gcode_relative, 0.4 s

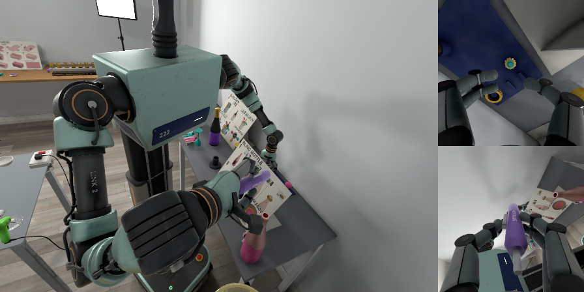R 421 -75 594, 0 94 -35, 8 -35 -93, 27, tips 0 -22 146, 12 21 147, -12 22 147. L 235 541 91, -2 -2 -100, -93 -37 3, 39, tips 0 28 130, 12 -27 131, -12 -27 131. Base. Camera 538 -363 899, -47 65 -60, 76 65 10

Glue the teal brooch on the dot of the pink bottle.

T1 G91 G1 X0.2 Y-0.3 Z-0.1 A0.0 B0.0 C0.0 S11.6
T2 G91 G1 X-2.9 Y0.6 Z-40.1 A0.5 B-0.8 C1.3 S38.6
